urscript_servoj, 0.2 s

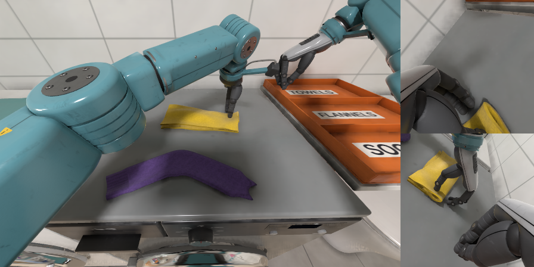R joints 132 18 -61 11 96 -103 -69, 714 -275 98, 0 0 -100, 31 95 0, 0, tips 13 49 122, 21 49 125, 4 50 125. L joints 128 -15 -84 39 77 -81 44, 685 -104 18, -15 3 -99, -97 19 16, 34, tips 15 -22 125, 21 -71 125, 4 -71 125. Torso joints 53. Base. Head 0 40. Camera 283 0 257, 76 0 -64, 0 -100 0
servoj([2.2994, 0.3219, -1.0685, 0.1929, 1.6826, -1.7978, -1.2065]) # right
rq_move(255) # right
set_thumb([0.013, 0.049, 0.122]) # right
set_index([0.021, 0.049, 0.125]) # right
set_middle([0.004, 0.050, 0.125]) # right
servoj([2.2321, -0.2692, -1.4665, 0.6746, 1.3487, -1.4214, 0.7643]) # left
rq_move(165) # left
set_thumb([0.015, -0.022, 0.125]) # left
set_index([0.021, -0.071, 0.125]) # left
set_middle([0.004, -0.071, 0.125]) # left
set_torso([0.053])
set_base([0.000, 0.000, 0.0000])
set_head([-0.0002, 0.7014])

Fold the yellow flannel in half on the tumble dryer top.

servoj([2.2984, 0.3239, -1.0680, 0.1977, 1.6830, -1.7971, -1.2036]) # right
set_thumb([0.018, 0.064, 0.116]) # right
set_index([0.020, 0.037, 0.119]) # right
set_middle([0.005, 0.043, 0.122]) # right
servoj([2.2284, -0.2682, -1.4691, 0.6780, 1.3472, -1.4192, 0.7653]) # left
rq_move(192) # left
set_thumb([0.015, -0.029, 0.125]) # left
set_index([0.021, -0.067, 0.125]) # left
set_middle([0.004, -0.066, 0.125]) # left
set_head([0.0019, 0.7006])
